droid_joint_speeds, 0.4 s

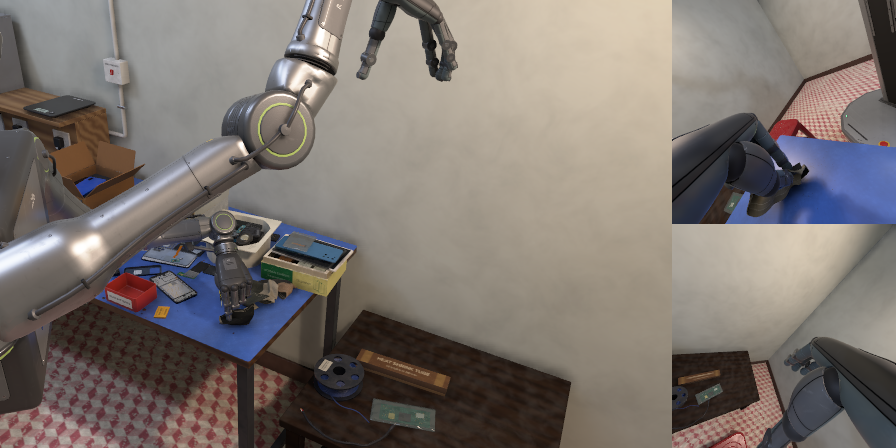R joints 111 6 46 11 -116 27, 739 33 818, 0 0 -100, 100 0 0, 114, tips 18 -13 147, 25 124 148, 5 125 149, -15 125 145, -33 123 122. L joints 11 38 73 86 -91 -95, 500 435 46, 1 -20 -98, -6 98 -20, 0, tips 14 -47 148, 20 -63 150, 8 -54 75, -12 -51 66, -26 -49 60. Torso joints 843. Camera 302 -856 1054, 31 82 -48, 94 -32 7

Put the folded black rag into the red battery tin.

[0.00, 0.00, 0.00, 0.00, 0.00, 0.00, 0.00, 0.000, 0.000, 0.000, 0.000, 0.000, 0.000, 0.000, 0.000, 0.000, 0.000, 0.000, 0.000, 0.000, 0.000, 0.000, -0.02, 0.04, 0.11, 0.04, -0.01, 0.09, 1.00, 0.000, 0.000, 0.000, 0.000, 0.000, 0.000, 0.000, 0.000, 0.000, 0.000, 0.000, 0.000, 0.000, 0.000, 0.000, 0.000]
